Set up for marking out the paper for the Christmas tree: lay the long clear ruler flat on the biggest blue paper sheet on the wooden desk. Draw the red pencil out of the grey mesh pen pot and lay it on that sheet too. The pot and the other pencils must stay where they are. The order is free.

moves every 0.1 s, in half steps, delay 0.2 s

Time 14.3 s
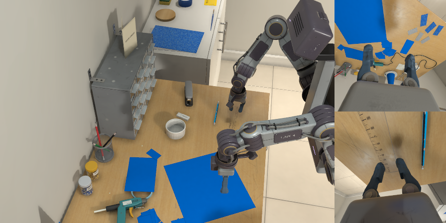C545 R572839585501600502404500528025e602731593 L540776446500600501496501400072e607716451

R462496361500514500500
R462498361498514501500
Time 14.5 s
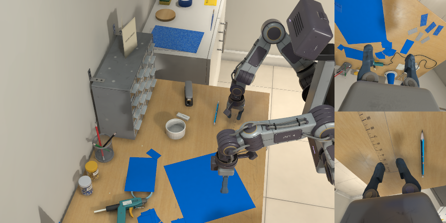C545 R569838573501600502405500532025e597731587 L540776445500600501496501400072e607716451

R462498361498514501500
R460500362498514501500
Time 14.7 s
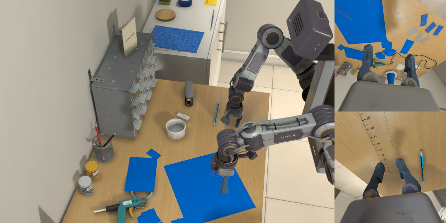C545 R565838562501600503407500536025e594732579 L540776446500600501496501400072e607716451

R463504367498512501500
R466514377500510500500
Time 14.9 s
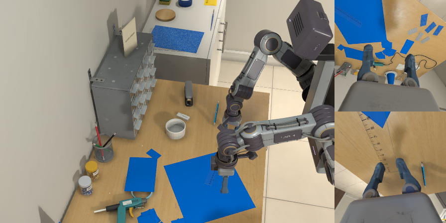C545 R563838553501600503408500539025e590734572 L540776445500600501496501400072e607716451

R471530398500508500500
R477546421
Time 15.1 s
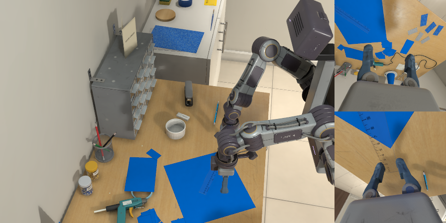C545 R559838541501600503410500543025e588737564 L540776446500600501496501400072e607716451

R484550446
R489546468
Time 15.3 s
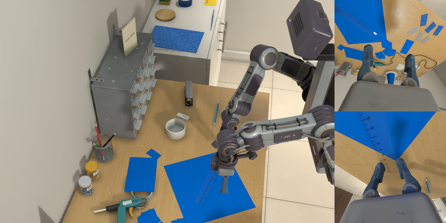C545 R556840529502600503411501546025e586741557 L540776445500600501496501400072e607716451

R494534483499500502500
R497522495499500502540
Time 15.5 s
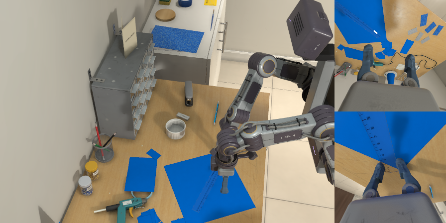C545 R555844524502600503412501547025e584745553 L540776445500600501496501400072e607716451

R498512499499500502540
R498506501500500500540
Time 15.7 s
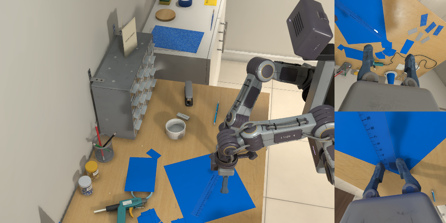C545 R554848522502600503412501547025e583748551 L540776445500600501496501400072e607716451

R498502501500500500540
R500502500500500500534
